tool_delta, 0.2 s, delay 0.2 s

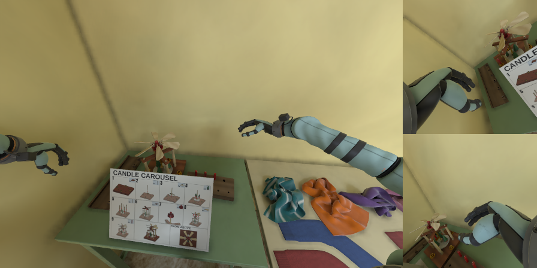R 175 301 468, -88 47 -6, -7 0 100, 26, tips 13 20 104, 20 59 106, 6 59 106. L -440 322 288, 0 100 0, 18 0 -98, 27, tips 12 -19 104, 20 -59 105, 5 -59 105. Base. Head -14 32. Camera 690, 1 56 83, 100 -1 0

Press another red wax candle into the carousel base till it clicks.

R499500499500500500501t500500500i500500500m500500500 L501500500500500500501t500501500i500500500m500500500 B504481585 E500500
